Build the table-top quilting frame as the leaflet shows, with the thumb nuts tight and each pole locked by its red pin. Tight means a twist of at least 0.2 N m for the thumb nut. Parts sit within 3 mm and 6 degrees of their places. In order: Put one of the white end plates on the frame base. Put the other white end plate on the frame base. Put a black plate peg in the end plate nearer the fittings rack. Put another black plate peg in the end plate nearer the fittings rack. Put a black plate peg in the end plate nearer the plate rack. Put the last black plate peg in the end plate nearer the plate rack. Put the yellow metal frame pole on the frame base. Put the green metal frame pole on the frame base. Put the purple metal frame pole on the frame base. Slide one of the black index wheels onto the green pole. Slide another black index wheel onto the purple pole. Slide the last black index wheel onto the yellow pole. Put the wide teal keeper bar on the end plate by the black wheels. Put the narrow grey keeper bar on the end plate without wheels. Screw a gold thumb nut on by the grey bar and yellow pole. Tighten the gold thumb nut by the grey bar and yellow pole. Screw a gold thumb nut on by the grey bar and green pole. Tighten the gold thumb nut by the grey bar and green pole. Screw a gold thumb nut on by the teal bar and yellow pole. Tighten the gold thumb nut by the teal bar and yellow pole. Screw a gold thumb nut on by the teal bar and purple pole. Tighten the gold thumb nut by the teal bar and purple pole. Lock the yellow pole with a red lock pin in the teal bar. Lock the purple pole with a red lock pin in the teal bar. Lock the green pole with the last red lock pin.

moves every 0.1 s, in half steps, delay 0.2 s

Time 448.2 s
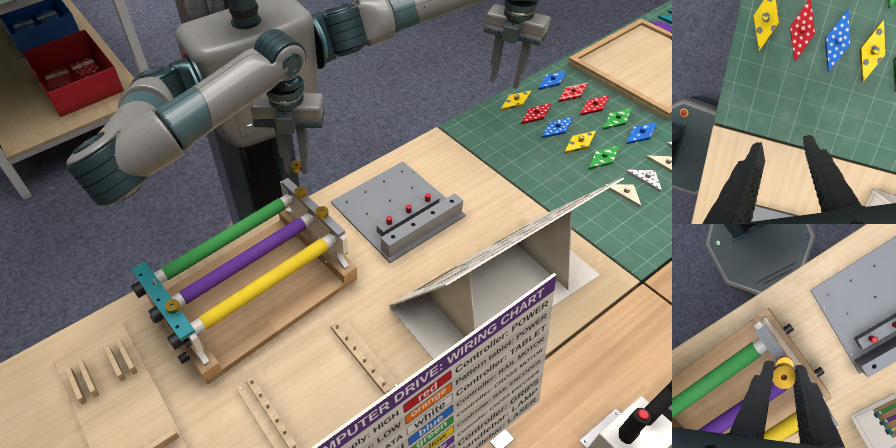C549 R465704463500600500600500493023e394655420 L588712538500600500586500448045e593683613

R406498423498460501500e381512510
R406496425498460501500
R407496427498458501500e390514520
R410496430498458501500e396514523
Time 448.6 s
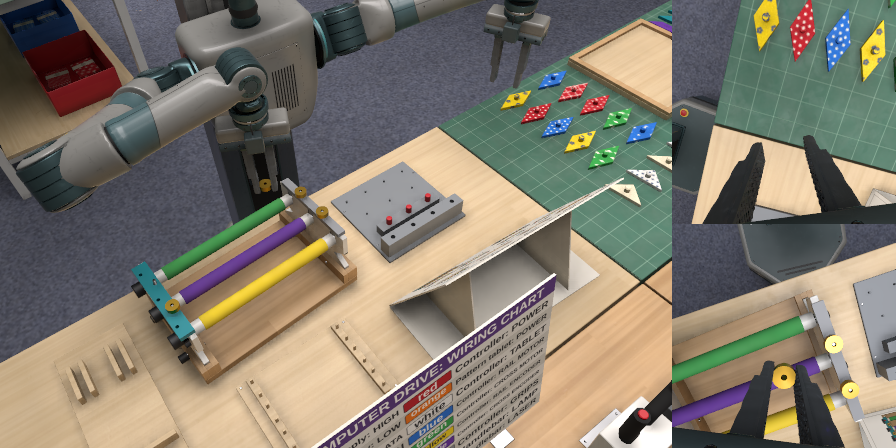C549 R450704450500600500599500516023e373658420 L588712538500600500586500448045e593683613

R410496430501460502500e403514525
R410496432500460500500e407512530
R408498431501460502500
R407496429498460501500e417524530
